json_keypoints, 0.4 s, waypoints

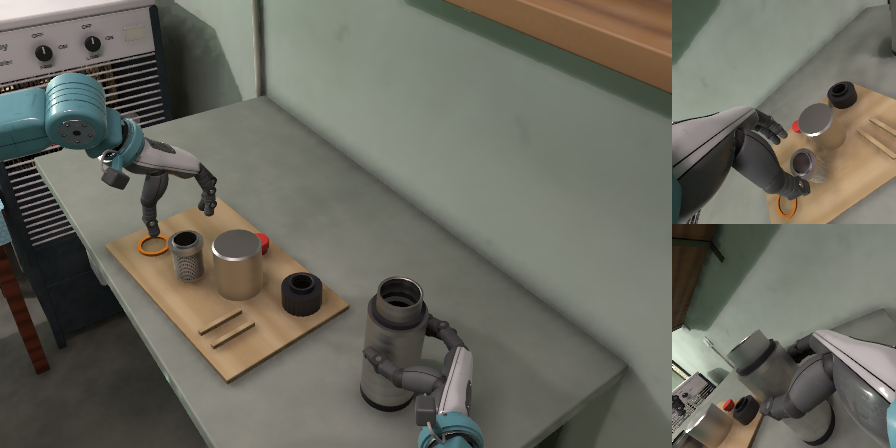R 622 47 104, 1 98 -17, 100 -1 0, 64, tips 15 9 124, 21 88 126, 5 88 125. L 529 398 127, 0 0 -100, -100 -1 0, 70, tips 15 -4 125, 21 -89 126, 4 -90 125. Camera 217 -274 673, 54 58 -61, 75 -65 4
{"right": {"points": [620.8, -70.9, 125.3, 579.3, 47.5, 104.2, 663.8, 47.0, 104.5], "thumb": [15.0, 8.9, 124.5], "index": [21.2, 88.2, 125.7], "middle": [4.6, 88.4, 125.3]}, "left": {"points": [529.3, 398.2, 247.0, 483.9, 397.6, 127.1, 574.1, 398.1, 126.8], "thumb": [15.3, -4.3, 124.8], "index": [21.3, -89.5, 125.8], "middle": [3.8, -89.5, 125.4]}}

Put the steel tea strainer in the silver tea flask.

{"right": {"points": [620.3, -71.6, 126.3, 586.2, 46.8, 105.2, 655.9, 46.4, 105.6], "thumb": [17.4, 45.9, 116.4], "index": [20.1, 63.9, 122.8], "middle": [4.2, 72.9, 122.4]}, "left": {"points": [533.2, 399.9, 223.0, 488.2, 399.3, 103.0, 578.0, 399.8, 102.9], "thumb": [15.4, -5.0, 124.8], "index": [21.3, -89.7, 125.8], "middle": [3.9, -89.7, 125.4]}}
